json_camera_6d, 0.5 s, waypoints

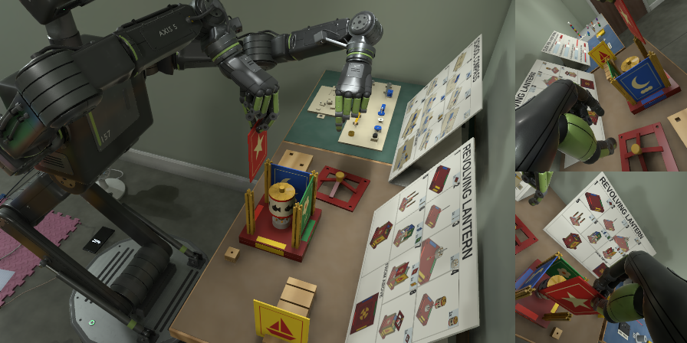R 1 -93 825, -2 89 46, 93 19 -31, 0, tips 15 40 124, 24 53 125, 6 53 125, -10 43 56, -22 42 51. L 197 -118 989, -4 87 49, 31 -45 84, 22, tips 15 -21 124, 15 -73 125, 7 -43 74, -10 -40 66, -22 -39 59. Base. Camera 1540, -2 -76 -65
{"right": {"position": [0.001, -0.093, 0.825], "rotation": [0.363, -0.423, 0.830, 0.932, 0.188, -0.311], "gripper": 0.000, "thumb": [0.015, 0.040, 0.124], "index": [0.024, 0.053, 0.125], "middle": [0.006, 0.053, 0.125], "ring": [-0.010, 0.043, 0.056], "little": [-0.022, 0.042, 0.051]}, "left": {"position": [0.197, -0.118, 0.989], "rotation": [-0.949, -0.188, 0.252, 0.312, -0.451, 0.836], "gripper": 0.022, "thumb": [0.015, -0.021, 0.124], "index": [0.015, -0.073, 0.125], "middle": [0.007, -0.043, 0.074], "ring": [-0.010, -0.040, 0.066], "little": [-0.022, -0.039, 0.059]}, "base": [0.000, 0.000, 0.000]}

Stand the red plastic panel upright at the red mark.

{"right": {"position": [-0.001, -0.091, 0.833], "rotation": [0.394, -0.415, 0.820, 0.919, 0.210, -0.334], "gripper": 0.000, "thumb": [0.016, 0.050, 0.120], "index": [0.023, 0.047, 0.124], "middle": [0.006, 0.049, 0.123], "ring": [-0.010, 0.044, 0.056], "little": [-0.021, 0.041, 0.051]}, "left": {"position": [0.197, -0.117, 0.988], "rotation": [-0.949, -0.188, 0.253, 0.312, -0.452, 0.836], "gripper": 0.022, "thumb": [0.015, -0.021, 0.124], "index": [0.015, -0.073, 0.125], "middle": [0.007, -0.043, 0.074], "ring": [-0.010, -0.040, 0.066], "little": [-0.021, -0.039, 0.060]}, "base": [0.000, 0.000, 0.000]}
